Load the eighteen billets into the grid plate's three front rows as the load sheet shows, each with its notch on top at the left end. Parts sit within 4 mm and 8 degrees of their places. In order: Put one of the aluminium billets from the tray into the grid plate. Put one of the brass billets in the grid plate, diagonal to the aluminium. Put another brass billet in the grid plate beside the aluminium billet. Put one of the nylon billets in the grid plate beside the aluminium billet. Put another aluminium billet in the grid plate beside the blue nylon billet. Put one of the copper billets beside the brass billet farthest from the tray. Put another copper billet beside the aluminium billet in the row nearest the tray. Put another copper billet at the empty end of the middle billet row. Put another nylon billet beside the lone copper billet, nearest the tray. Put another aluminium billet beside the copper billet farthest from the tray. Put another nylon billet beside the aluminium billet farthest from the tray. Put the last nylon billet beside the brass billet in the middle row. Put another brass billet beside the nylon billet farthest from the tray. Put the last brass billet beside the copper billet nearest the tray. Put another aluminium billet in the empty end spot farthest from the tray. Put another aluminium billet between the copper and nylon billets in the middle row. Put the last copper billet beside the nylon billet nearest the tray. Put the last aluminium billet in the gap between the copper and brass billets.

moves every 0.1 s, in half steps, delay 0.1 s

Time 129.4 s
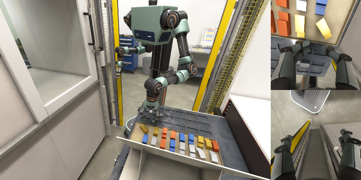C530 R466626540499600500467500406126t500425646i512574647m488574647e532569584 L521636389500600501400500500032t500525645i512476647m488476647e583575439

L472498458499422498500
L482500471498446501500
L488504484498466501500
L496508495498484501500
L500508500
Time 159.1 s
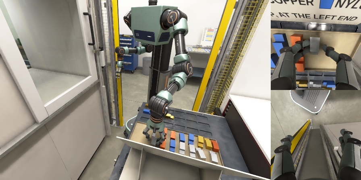C530 R466626540500600500467500406126t500425646i512574647m488574647e532569584 L526645361500600500405500531032t500525646i512476646m488476646e570568425

hold
hold
Lt500494499i500505500m500504500
hold
Lt500495500
Lt500496500i500505500m500504500
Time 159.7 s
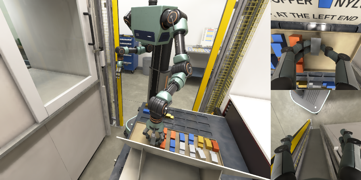C530 R466626540500600500467500406126t500425646i512574647m488574647e532569584 L526645361500600500405500531024t500520645i512480647m488479646e570568425

Lt500501500i500501500m500504500
Lt500496499i500504499m500503500
Lt500486494i500511496m500509497
Lt500476489i500517493m500515494
L501488502500498500500t500477489i500518493m500516493
L501474502t500478490m500517493
L502464503m500517494
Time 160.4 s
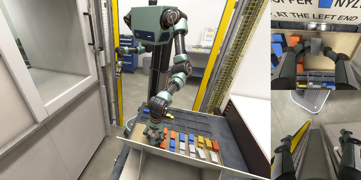C530 R466626540500600500467500406126t500425646i512574647m488574647e532569584 L526643361500600500405500530020t500518644i512481646m488481646e571568424

L501456504i500518493
L499460508501506502500
L498472521501518502500
L495484544500538500500
L489492570500562500500
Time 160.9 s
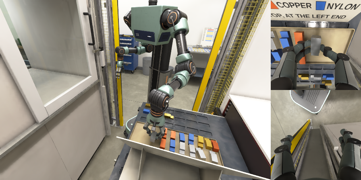C530 R466626540500600500467500406126t500425646i512574647m488574647e532569584 L526635366500600500410500544020t500518644i512481646m488481646e577568426

L486496592500582500500
L486498602500592500500
L484498611500600500500
L485498608500598500500
L486498599500592500500
